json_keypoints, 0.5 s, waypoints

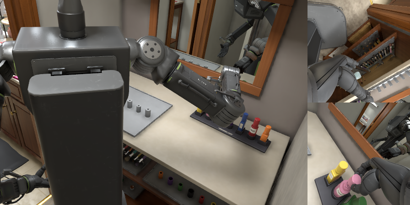R 303 -647 973, 7 4 -100, 88 -48 5, 20, tips 12 20 104, 19 53 105, 6 53 105, -8 36 47, -18 35 43. L 146 114 815, 64 -73 22, -5 25 97, 81, tips 13 10 103, 18 -89 104, 3 -90 105, -11 -90 102, -24 -88 86. Base. Camera -620 -2 1621, 78 -28 -56, -28 -96 8
{"right": {"points": [294.2, -651.1, 1093.0, 285.5, -637.1, 972.5, 320.5, -656.1, 974.4], "thumb": [12.0, 20.5, 104.5], "index": [19.5, 53.3, 105.4], "middle": [5.7, 52.6, 104.9], "ring": [-8.2, 35.8, 46.9], "little": [-18.3, 34.7, 43.0]}, "left": {"points": [68.6, 201.9, 788.6, 143.2, 126.5, 864.0, 148.5, 101.5, 766.7], "thumb": [12.7, 10.3, 103.3], "index": [17.7, -89.0, 104.3], "middle": [3.3, -89.5, 105.3], "ring": [-10.5, -90.1, 102.1], "little": [-23.6, -87.9, 85.7]}, "base": [0.0, 0.0, 0.000]}

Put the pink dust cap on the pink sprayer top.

{"right": {"points": [295.0, -651.1, 1086.9, 292.8, -640.6, 966.7, 314.8, -652.5, 967.9], "thumb": [14.1, 35.4, 100.5], "index": [18.3, 42.8, 102.3], "middle": [4.8, 48.1, 103.4], "ring": [-8.2, 35.9, 46.7], "little": [-17.8, 34.0, 43.6]}, "left": {"points": [68.6, 201.8, 788.6, 143.1, 126.4, 864.0, 148.5, 101.4, 766.7]}}
